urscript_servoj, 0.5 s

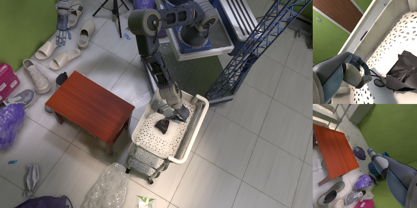R joints 34 90 61 62 -28 42 -74, 830 -98 633, 2 10 -99, 36 93 10, 27, tips 47 87 62, 22 122 80, 4 131 84, -14 119 85. L joints 14 66 -45 122 31 6 66, 366 513 644, -1 0 -100, 71 -71 -1, 0, tips 15 -31 91, 17 -41 91, 5 -37 54, -8 -35 48. Torso joints 416. Camera 794 878 1842, -25 -35 -90, -95 28 16
servoj([0.5923, 1.5703, 1.0635, 1.0783, -0.4958, 0.7301, -1.2912]) # right
rq_move(171) # right
set_thumb([0.047, 0.087, 0.062]) # right
set_index([0.022, 0.122, 0.080]) # right
set_middle([0.004, 0.131, 0.084]) # right
set_ring([-0.014, 0.119, 0.085]) # right
servoj([0.2387, 1.1606, -0.7834, 2.1333, 0.5456, 0.1111, 1.1545]) # left
rq_move(255) # left
set_thumb([0.015, -0.031, 0.091]) # left
set_index([0.017, -0.041, 0.091]) # left
set_middle([0.005, -0.037, 0.054]) # left
set_ring([-0.008, -0.035, 0.048]) # left
set_torso([0.416])

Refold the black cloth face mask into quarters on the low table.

set_middle([0.004, 0.130, 0.085]) # right
set_ring([-0.014, 0.121, 0.082]) # right
servoj([0.1653, 1.0718, -0.8687, 2.1830, 0.5202, 0.1779, 1.1375]) # left
rq_move(253) # left
set_thumb([0.015, -0.036, 0.088]) # left
set_index([0.017, -0.038, 0.089]) # left
set_middle([0.005, -0.038, 0.054]) # left
set_ring([-0.008, -0.035, 0.049]) # left
